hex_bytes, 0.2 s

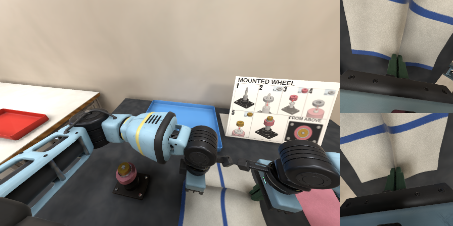R 273 433 117, -1 100 0, 20 0 98, 2. L 75 432 155, 1 100 -1, -19 -1 -98, 2. Base. Camera 1316, 0 63 78, 100 0 0

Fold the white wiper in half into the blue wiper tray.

80280377F800800800FFF80580077D800800800FFF800800800
